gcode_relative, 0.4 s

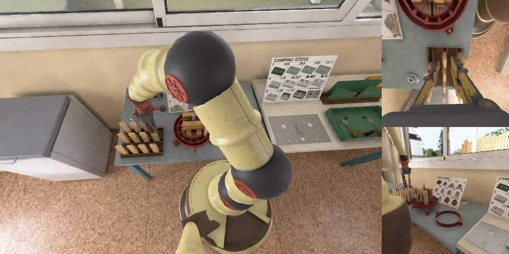R 478 206 965, 0 -1 -100, -97 25 0, 32. Base. Camera 37 171 1706, 44 -18 -88, -38 -93 0

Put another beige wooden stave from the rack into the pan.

G91 G1 X3.5 Y11.5 Z-3.2 A-0.1 B0.2 C-2.6 S32.3
